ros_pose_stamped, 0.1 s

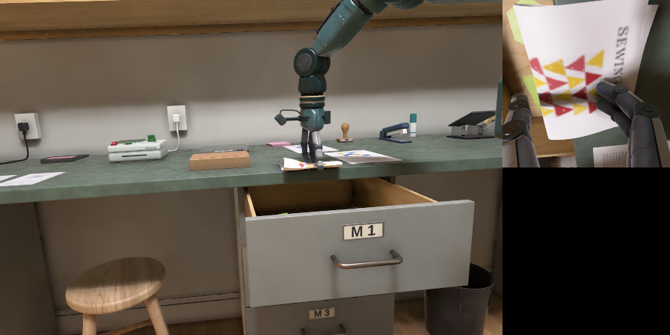R 522 322 207, 5 0 -100, 100 1 5, 68, tips 0 -66 121, 10 16 123, -10 16 123. Camera -228 532 336, 98 -8 -18, -9 -99 -5
pose: {position: {x: 0.5225, y: 0.3216, z: 0.2070}, orientation: {x: 0.705, y: 0.709, z: 0.019, w: 0.018}}
gripper: {position: 0.0682}
thumb: {thumb_x: 0.0000, thumb_y: -0.0663, thumb_z: 0.1212}
index: {index_x: 0.0097, index_y: 0.0162, index_z: 0.1230}
middle: {middle_x: -0.0097, middle_y: 0.0163, middle_z: 0.1232}

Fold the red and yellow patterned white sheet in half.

pose: {position: {x: 0.5301, y: 0.3218, z: 0.2040}, orientation: {x: 0.705, y: 0.709, z: 0.014, w: 0.013}}
gripper: {position: 0.0683}
thumb: {thumb_x: 0.0000, thumb_y: -0.0659, thumb_z: 0.1213}
index: {index_x: 0.0097, index_y: 0.0163, index_z: 0.1230}
middle: {middle_x: -0.0097, middle_y: 0.0163, middle_z: 0.1231}
